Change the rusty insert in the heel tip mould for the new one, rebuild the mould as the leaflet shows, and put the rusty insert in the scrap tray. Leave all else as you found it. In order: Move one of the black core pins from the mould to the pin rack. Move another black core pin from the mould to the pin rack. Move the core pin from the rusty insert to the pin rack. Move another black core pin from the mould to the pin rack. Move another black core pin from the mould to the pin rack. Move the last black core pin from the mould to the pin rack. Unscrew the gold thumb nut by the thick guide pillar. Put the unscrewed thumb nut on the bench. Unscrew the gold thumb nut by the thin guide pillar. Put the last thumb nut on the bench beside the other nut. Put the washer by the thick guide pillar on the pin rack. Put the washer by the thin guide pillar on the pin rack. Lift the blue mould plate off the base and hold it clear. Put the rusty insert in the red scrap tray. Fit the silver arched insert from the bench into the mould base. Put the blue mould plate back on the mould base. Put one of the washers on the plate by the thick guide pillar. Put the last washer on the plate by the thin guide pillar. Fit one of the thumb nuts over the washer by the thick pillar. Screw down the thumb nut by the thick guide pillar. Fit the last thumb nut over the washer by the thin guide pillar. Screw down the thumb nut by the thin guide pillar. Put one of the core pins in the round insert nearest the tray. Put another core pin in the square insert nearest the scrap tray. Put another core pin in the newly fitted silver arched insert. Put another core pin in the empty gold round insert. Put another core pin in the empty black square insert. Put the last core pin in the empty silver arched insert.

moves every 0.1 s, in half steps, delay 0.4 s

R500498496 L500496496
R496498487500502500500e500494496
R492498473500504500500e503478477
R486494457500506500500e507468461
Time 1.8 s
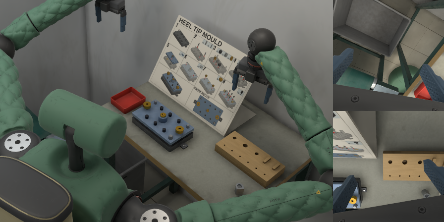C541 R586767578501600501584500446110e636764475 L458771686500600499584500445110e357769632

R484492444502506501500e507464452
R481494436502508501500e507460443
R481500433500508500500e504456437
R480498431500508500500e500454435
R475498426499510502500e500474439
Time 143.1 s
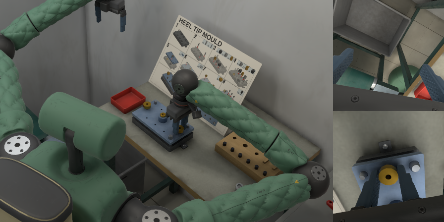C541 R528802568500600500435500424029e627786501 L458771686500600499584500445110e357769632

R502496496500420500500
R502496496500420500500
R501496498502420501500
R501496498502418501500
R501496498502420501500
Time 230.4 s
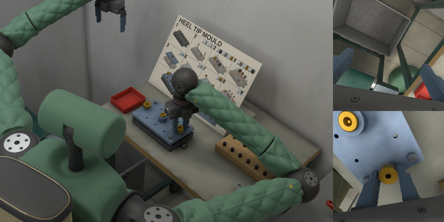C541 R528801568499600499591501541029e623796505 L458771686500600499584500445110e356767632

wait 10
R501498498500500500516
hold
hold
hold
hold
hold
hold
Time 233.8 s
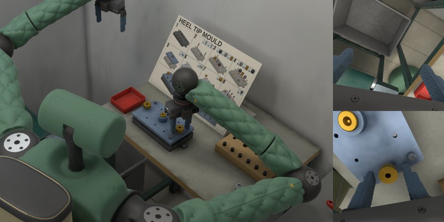C541 R528801568499600499591501541045e624794504 L458771686500600499584500445110e356767632

hold
hold
hold
R501498498500504500500
R501498498500526500500
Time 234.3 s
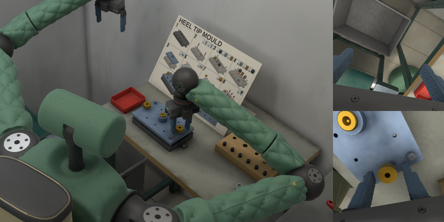C541 R528801567499600499591501541045e625790503 L458771686500600499584500445110e356766632

R498496499500550500500
R498496499501560498500
R499498497501562498500
R501498498500562500500
R501496498500562500500
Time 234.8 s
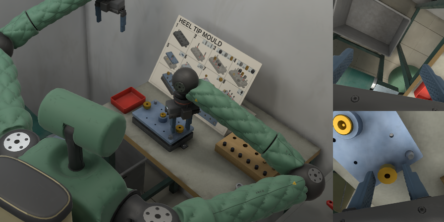C541 R528801568499600499596501529045e625790503 L458771686500600499584500445110e356767632

R501496498500562500500
R499498497500562500500
R499498497500562500500
R499498497501562498500
R501496498501562498500
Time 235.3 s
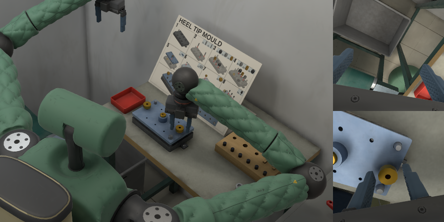C541 R528801568500600499594500466045e626788502 L458771686500600499584500445110e356767632

R501496498500562500500
R499498497500562500500
R499498497500564500500
R499498497500564500500
R499496497500562500500
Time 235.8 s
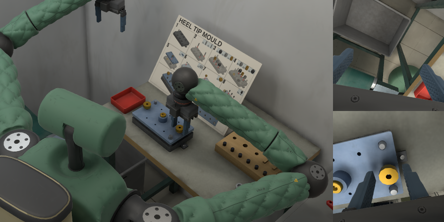C541 R528801568500600499561499420045e626785502 L458771686500600499584500445110e356767632

R500496496501562498500
R502498496501562498500
R501498498500562500500
R499498497500562500500
R499498497500564500500
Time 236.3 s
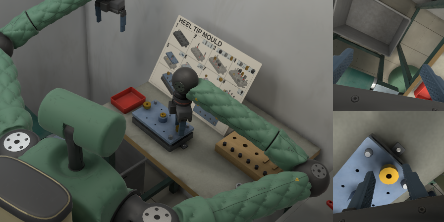C541 R528801568501600499507499400045e627783501 L458771686500600499584500445110e356767632

R501496498500564500500
R501496498500562500500
R501498498501562498500
R499498497501562498500
R499496497500562500500
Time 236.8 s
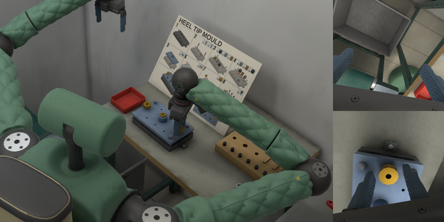C541 R528801568500600498450499413045e627781500 L458771686500600499584500445110e356767632

R500498496500558500500
R502498496500536500500
R502498496500514500500
hold
hold
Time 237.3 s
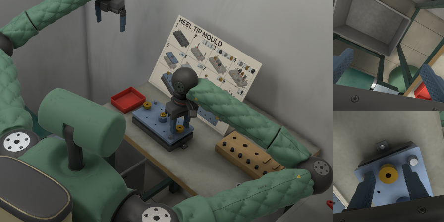C541 R528801568500600498412499453045e628779500 L458771686500600499584500445110e356767632

hold
R499496497
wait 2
R501498498
hold
R501498498500500500496
hold
R499498497500500500496
hold
R499496497500500500496
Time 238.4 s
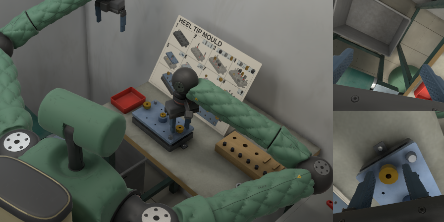C541 R529801568500600498409499459045e628778500 L458771686500600499584500445110e356767632

hold
R502498496500500500496
R502498496
R501498498500500500496
hold
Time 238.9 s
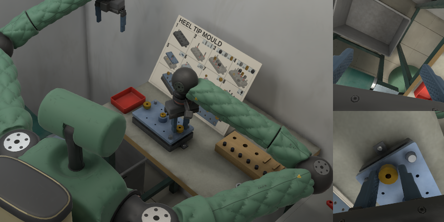C541 R528801568500600498409499459033e628778500 L458771686500600499584500445110e356767632

R499498497502500501496
hold
R502498496500500500505
hold
hold
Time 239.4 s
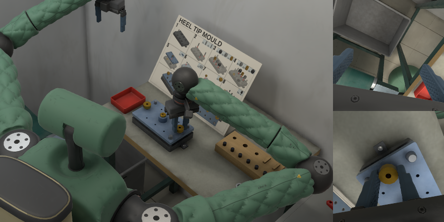C541 R528801568500600498409499459029e628778500 L458771686500600499584500445110e356767632

R499498497
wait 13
R501498498500482500500
R501498498502452501500
R499498497502428501500
R500498496502420501500
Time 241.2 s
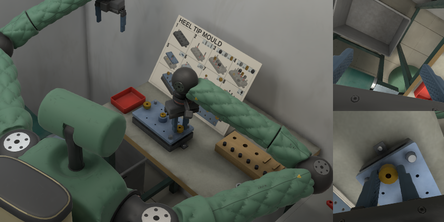C541 R528801568500600498409499459029e628778500 L458771686500600499584500445110e356767632

R500498496500420500500
R501498498500418500500
R501498498499418502500
R500498496499418502500
R500498496502420501500
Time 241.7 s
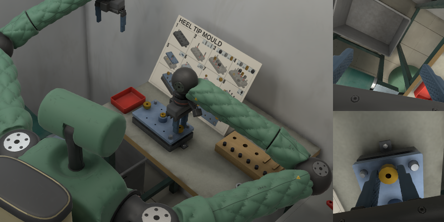C541 R528801568501600499442499418029e627782501 L458771686500600499584500445110e356767632

R501498498502420501500
R501498498500418500500
R501498498500420500500
R501498498499418502500
R501498498501422503500
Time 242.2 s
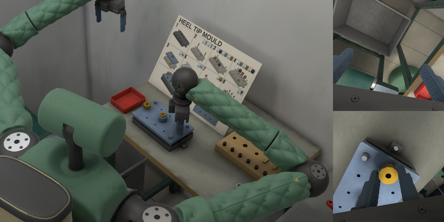C541 R528801568501600499514499401029e626786502 L458771686500600499584500445110e356767632

R501498498502420501500
R501498498502420501500
R499496497500420500500
R499496497500420500500
R501498498500420500500
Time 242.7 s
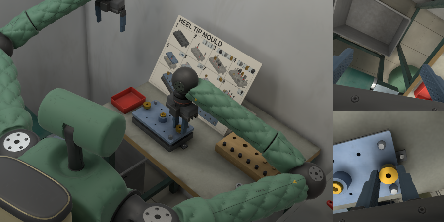C541 R528801568500600500577500437029e625790503 L458771686500600499584500445110e356767632

R501498498501420503500
R499496497501420503500
R500496496502436501500
R502498496501468498500
R501498498500492500500
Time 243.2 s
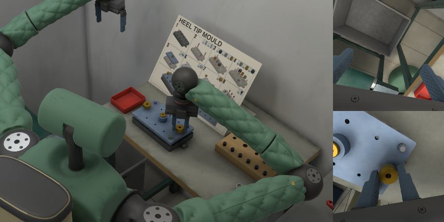C541 R528801568500600499600500506029e624793504 L458771686500600499584500445110e356767632

hold
hold
hold
Re502494496
R501496498e505486496
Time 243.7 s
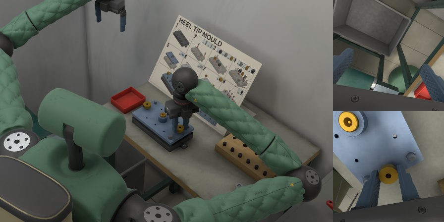C541 R528801568499600499591501542029e624794505 L458771686500600499584500445110e356767632

R501498498e496510503
hold
hold
hold
hold
hold
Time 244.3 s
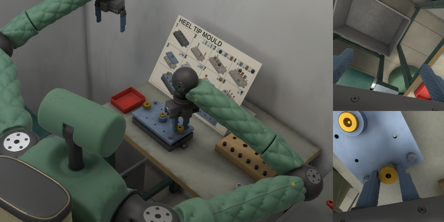C541 R528801568499600499591501541029e624793504 L458771686500600499584500445110e356767631

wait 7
R502498496
hold
hold
hold
R501498498500500500516
hold
hold
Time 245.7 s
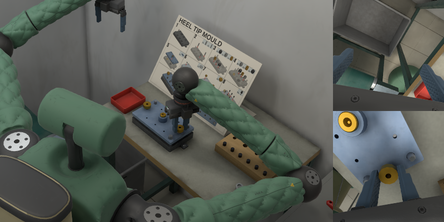C541 R528801568499600499591501541029e624794504 L458771686500600499584500445110e356766631

hold
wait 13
R500498496500514500500
R500498496500538500500
R499496497500556500500
R499496497501562498500
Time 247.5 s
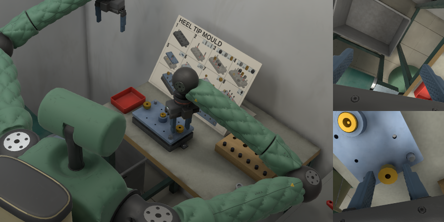C541 R528801568499600499591501541045e624794504 L458771686500600499584500445110e356766631

R499498497501562498500
R499498497500564500500
R500496500500564500500
R500496500500564500500
R499498497500562500500
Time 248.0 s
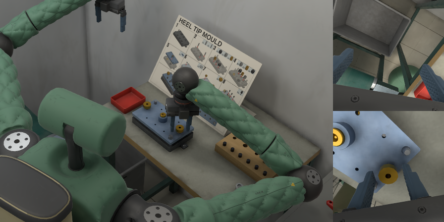C541 R528801568500600500600500501045e625792504 L458771686500600499584500445110e356766631

R499498497500562500500
R501496498501562498500
R501496498501562498500
R502498496500562500500
R500498496500562500500
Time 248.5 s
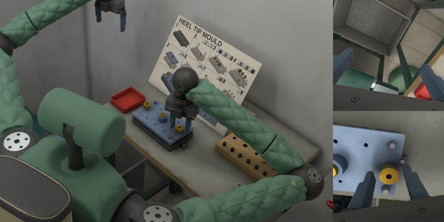C541 R528801568500600500584500445045e625790503 L458771686500600499584500445110e356766631

R499498497500562500500
R499496497500564500500
R502496496500562500500
R502498496501562498500
R501498498501564498500
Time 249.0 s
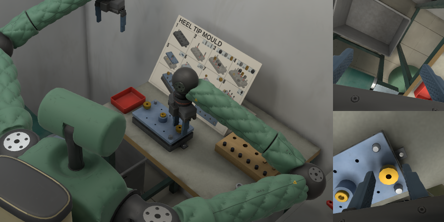C541 R528801568500600500541499409045e626788503 L458771686500600499584500445110e356766631

R501498498500564500500
R501498498500562500500
R499498497500562500500
R499496497501562498500
R500496496501562498500
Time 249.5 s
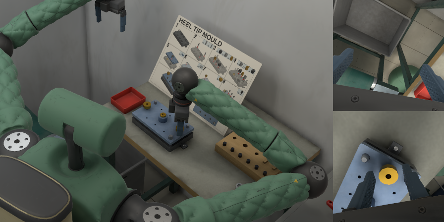C541 R528801568501600499483499401045e626786502 L458771686500600499584500445110e356766631

R499496497500562500500
R501498498500562500500
R501498498500562500500
R501498498500550500500
R499498497500524500500
